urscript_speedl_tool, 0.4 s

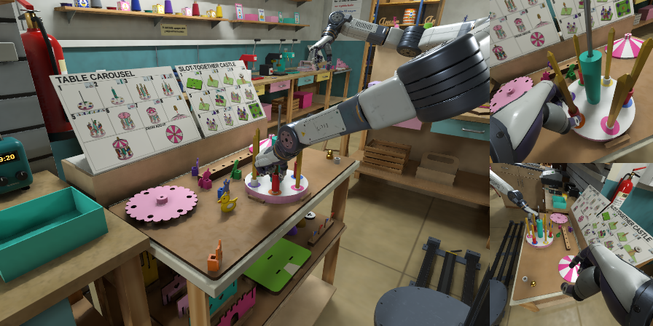R 328 109 1291, 13 92 -36, -93 -1 -36, 21, tips 15 22 124, 15 72 125, 6 43 74, -10 41 66, -21 39 59. L 94 379 797, 21 92 32, 78 4 -62, 8, tips 16 -30 124, 15 -62 126, 7 -45 63, -10 -43 56, -22 -41 51. Base. Camera 471, 0 39 92, 100 0 0

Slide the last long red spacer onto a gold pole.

speedl(in_tool([0.000, 0.000, 0.000, 0.00, 0.00, 0.00]), a=5) # right
rq_move(199) # right
set_thumb([0.000, 0.000, 0.000]) # right
set_index([0.000, 0.000, 0.000]) # right
set_middle([0.000, 0.000, 0.000]) # right
set_ring([0.000, 0.000, 0.000]) # right
set_little([0.000, 0.000, 0.000]) # right
speedl(in_tool([-0.005, 0.001, 0.011, 0.00, 0.00, 0.00]), a=5) # left
rq_move(255) # left
set_thumb([0.000, 0.000, 0.000]) # left
set_index([0.000, 0.000, 0.000]) # left
set_middle([0.000, 0.000, 0.000]) # left
set_ring([0.000, 0.000, 0.000]) # left
set_little([0.000, 0.000, 0.000]) # left
set_base([0.000, 0.000, 0.000])
